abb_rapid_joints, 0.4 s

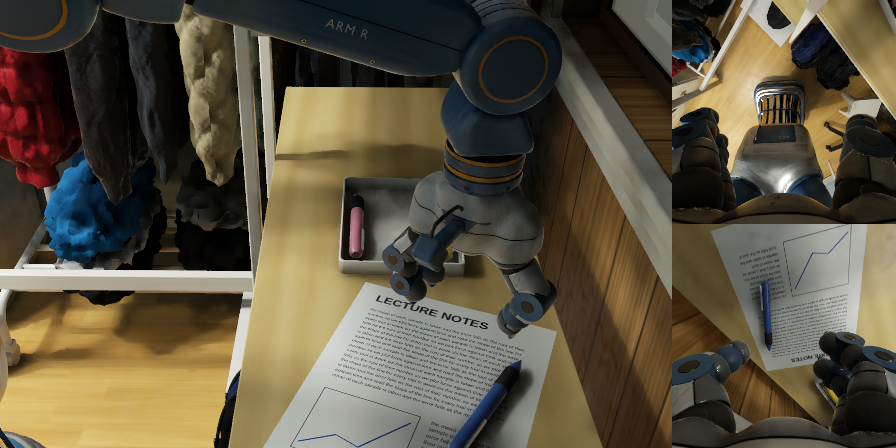R joints 51 38 11 60 -23 71 -136, 409 -617 133, 0 1 -100, -13 99 1, 62, tips 0 -43 113, 15 41 113, -15 41 113. L joints -39 35 -6 83 -14 74 130, 444 -55 269, 0 0 -100, 0 -100 0, 115, tips 0 72 116, 15 -71 117, -15 -71 117. Torso joints 63. Camera -24 -902 547, 58 59 -56, 72 -70 0
T_ROB_R: MoveAbsJ [51.4,37.6,11.4,59.9,-22.5,70.5,-135.5], vmax, fine, tool0;
T_ROB_R: g_MoveTo 61.6;
T_ROB_R: Set_thumb [0.0,-43.3,113.1];
T_ROB_R: Set_index [15.3,40.9,113.3];
T_ROB_R: Set_middle [-15.3,40.9,113.3];
T_ROB_L: MoveAbsJ [-39.3,35.2,-5.7,83.1,-13.7,73.8,129.5], vmax, fine, tool0;
T_ROB_L: g_MoveTo 114.6;
T_ROB_L: Set_thumb [0.0,72.0,115.6];
T_ROB_L: Set_index [15.2,-70.7,117.3];
T_ROB_L: Set_middle [-15.2,-70.7,117.3];
Set_torso [62.6];

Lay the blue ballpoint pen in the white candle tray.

T_ROB_R: MoveAbsJ [52.3,48.7,11.2,48.2,-23.4,70.1,-140.5], vmax, fine, tool0;
T_ROB_R: g_MoveTo 42.3;
T_ROB_R: Set_thumb [0.0,-31.8,108.0];
T_ROB_R: Set_index [15.3,30.3,109.9];
T_ROB_R: Set_middle [-15.3,30.3,109.9];
